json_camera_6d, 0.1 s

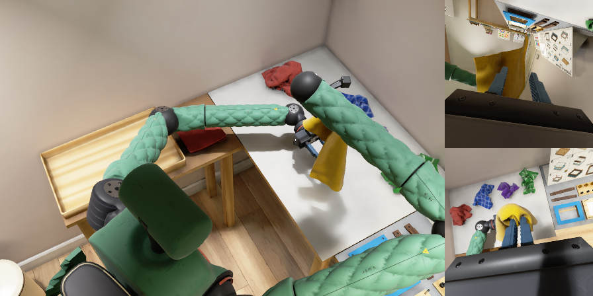R 334 -104 1395, 54 25 80, 46 71 -53, 8. L 376 24 1730, 50 74 -45, 87 -42 26, 44. Base. Camera 1620, -4 -57 -82
{"right": {"position": [0.334, -0.104, 1.395], "rotation": [0.705, -0.656, -0.271, 0.458, 0.712, -0.533], "gripper": 0.008}, "left": {"position": [0.376, 0.024, 1.730], "rotation": [0.003, 0.521, 0.853, 0.868, -0.425, 0.256], "gripper": 0.044}, "base": [0.000, 0.000, 0.000]}

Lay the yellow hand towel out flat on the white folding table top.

{"right": {"position": [0.334, -0.104, 1.395], "rotation": [0.705, -0.655, -0.273, 0.456, 0.712, -0.534], "gripper": 0.006}, "left": {"position": [0.383, 0.037, 1.732], "rotation": [0.003, 0.521, 0.854, 0.869, -0.424, 0.256], "gripper": 0.047}, "base": [0.000, 0.000, 0.000]}
